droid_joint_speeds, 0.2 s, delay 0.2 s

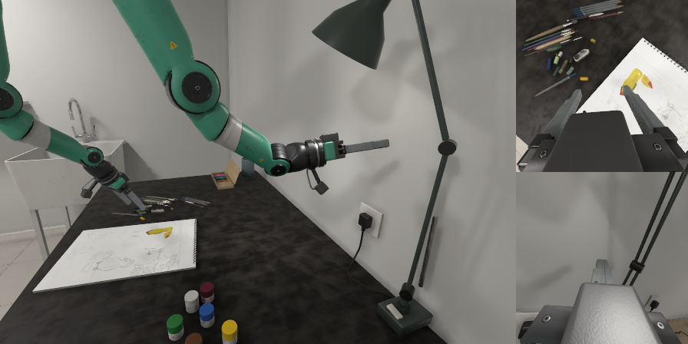R joints 34 19 39 35 49 -48, 376 -582 409, 49 -85 17, -85 -43 32, 0. L joints 0 -15 67 0 -24 0, 238 200 112, 48 0 -88, 0 -100 0, 80. Torso joints 551. Base. Camera -218 -597 512, 82 47 -32, 50 -87 1

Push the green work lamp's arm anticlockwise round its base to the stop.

[-0.11, 0.27, -0.09, 0.32, 0.55, -0.17, 1.00, -0.01, 0.00, 0.00, 0.00, 0.00, 0.01, 0.00, 0.000, 0.000, 0.000, 0.00]
